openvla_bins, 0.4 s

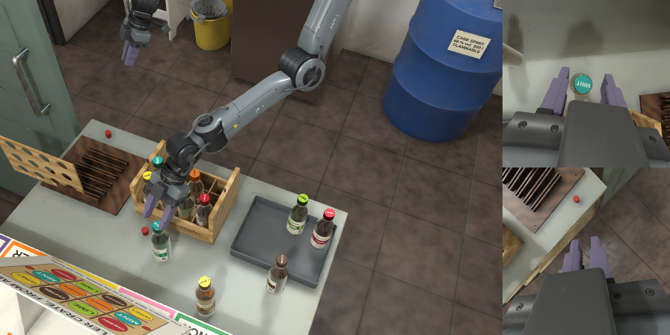R -391 -343 1489, -40 70 59, -52 -70 49, 15. L -248 133 1216, -40 85 35, -80 -51 32, 46. Base. Camera 2134, 6 -60 -80

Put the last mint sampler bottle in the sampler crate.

128 128 128 128 128 128 40 127 145 151 127 127 129 126 128 128 128
